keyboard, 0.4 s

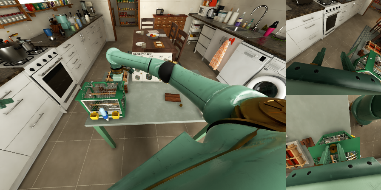R -145 434 473, 0 100 0, 5 0 -100, 22. L -597 318 241, -44 57 69, 84 -1 54, 50. Base. Head -33 47. Camera 693, 0 74 68, 100 0 0

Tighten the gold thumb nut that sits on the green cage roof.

R> e47 x10
